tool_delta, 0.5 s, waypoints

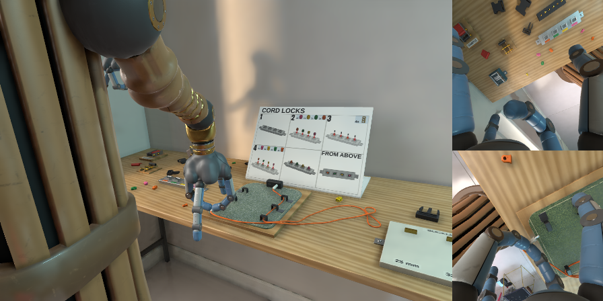R -70 379 733, 2 100 8, 96 0 -29, 0, tips 0 -8 163, 115 0 177, 0 10 163, -116 0 177. L -400 75 1119, 0 100 0, 93 0 -36, 195, tips 0 110 179, 144 0 159, 0 -110 179, 26 0 114. Base. Camera 419, -2 27 96, 100 8 0

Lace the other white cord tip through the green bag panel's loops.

R504498502498501525500t500506495i501500500m500493495r499500499 L500500500t500500500i502500499r500500500 B500500500
